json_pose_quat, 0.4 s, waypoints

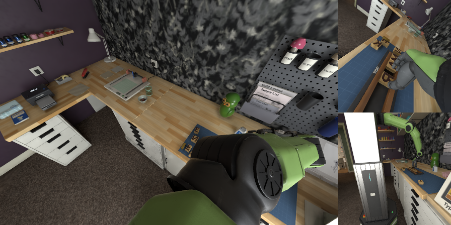R 66 -544 823, 2 0 -100, 100 7 2, 43, tips 15 18 125, 24 76 126, 6 75 126, -10 40 65. Base. Head -48 50. Camera 102 -58 1622, 43 -48 -77, -74 -67 0
{"arm": {"position": [0.066, -0.544, 0.823], "rotation": [0.007, 0.680, 0.733, 0.005], "gripper": 0.043, "thumb": [0.015, 0.018, 0.125], "index": [0.024, 0.076, 0.126], "middle": [0.006, 0.075, 0.126], "ring": [-0.010, 0.040, 0.065]}, "base": [0.000, 0.000, 0.000], "head": [-0.837, 0.871]}

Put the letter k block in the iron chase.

{"arm": {"position": [0.080, -0.540, 0.822], "rotation": [-0.014, 0.706, 0.708, -0.009], "gripper": 0.055, "thumb": [0.015, 0.012, 0.125], "index": [0.024, 0.082, 0.126], "middle": [0.006, 0.082, 0.126], "ring": [-0.010, 0.040, 0.066]}}
